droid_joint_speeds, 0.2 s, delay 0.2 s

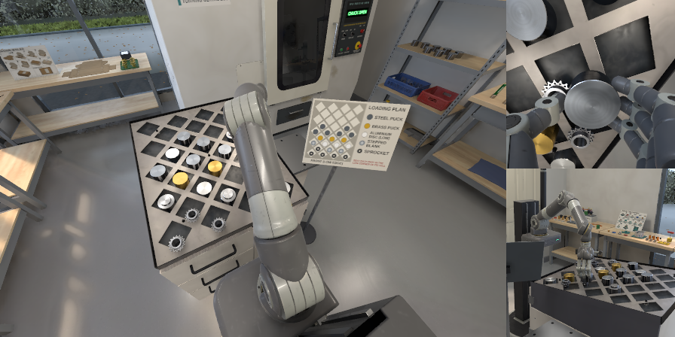R joints 6 49 -27 70 6 72 13, 721 -240 140, 10 0 -99, 37 -93 3, 68, tips 0 -44 176, 30 36 178, 0 47 179, -30 35 178. Torso joints 828. Base. Head -27 48. Camera 13 120 798, 60 -31 -74, -45 -89 0

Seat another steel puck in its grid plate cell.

[0.21, 0.53, 0.00, -0.97, -0.13, 0.50, 0.04, 0.65, 0.000, 0.000, 0.000, 0.000, 0.000, 0.000, 0.000, 0.000, 0.000, 0.000, 0.000, 0.000, 0.000, 0.000, 0.000, 0.00, 0.00, 0.00]
